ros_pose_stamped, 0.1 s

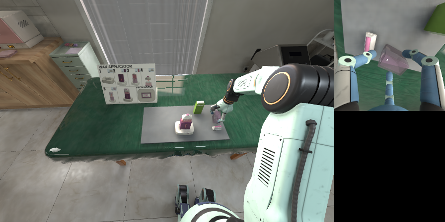R 525 -71 842, 0 0 -100, 100 -3 0, 68, tips 0 -42 146, 36 21 146, -37 21 146. Base. Camera 49 220 1464, 60 8 -79, 13 -99 0
pose: {position: {x: 0.5250, y: -0.0715, z: 0.8424}, orientation: {x: 0.719, y: 0.695, z: 0.000, w: 0.000}}
gripper: {position: 0.0675}
thumb: {thumb_x: 0.0000, thumb_y: -0.0415, thumb_z: 0.1463}
index: {index_x: 0.0362, index_y: 0.0207, index_z: 0.1463}
middle: {middle_x: -0.0365, middle_y: 0.0208, middle_z: 0.1464}
base: {forward: 0.0000, left: 0.0000, turn_left: 0.000}

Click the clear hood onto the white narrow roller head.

pose: {position: {x: 0.5250, y: -0.0714, z: 0.8425}, orientation: {x: 0.719, y: 0.695, z: 0.000, w: 0.000}}
gripper: {position: 0.0593}
thumb: {thumb_x: 0.0000, thumb_y: -0.0366, thumb_z: 0.1463}
index: {index_x: 0.0322, index_y: 0.0187, index_z: 0.1463}
middle: {middle_x: -0.0325, middle_y: 0.0189, middle_z: 0.1463}
base: {forward: -0.0001, left: -0.0002, turn_left: 0.000}
